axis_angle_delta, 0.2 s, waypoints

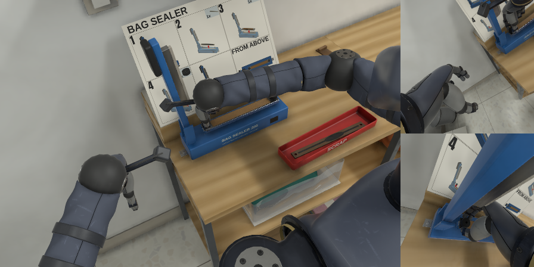R 579 98 90, 0 1 -100, 95 -30 0, 21, tips 13 29 124, 24 65 125, 7 65 125, -10 40 58, -22 40 52. L 398 358 183, 0 0 -100, -100 0 0, 70, tips 15 -5 124, 24 -89 125, 7 -89 125, -10 -40 66, -21 -39 60. Base. Camera -74 310 810, 64 -19 -74, -41 -90 -12

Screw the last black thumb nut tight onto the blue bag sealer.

right position: 0.1 -0.1 0.0; rotation: 0.00 0.00 1.00 10.6; gripper: 2.5; thumb: 0.1 -0.3 0.0; index: 0.0 0.3 0.0; middle: 0.0 0.3 0.0; ring: 0.0 0.1 0.0; little: 0.0 0.0 0.0
left position: 0.0 -0.1 0.0; gripper: 7.0; thumb: 0.0 0.0 0.0; index: 0.0 0.1 0.0; middle: 0.0 0.1 0.0; ring: 0.0 0.0 0.0; little: 0.0 0.0 -0.1
base: 0.0 0.0 0.0
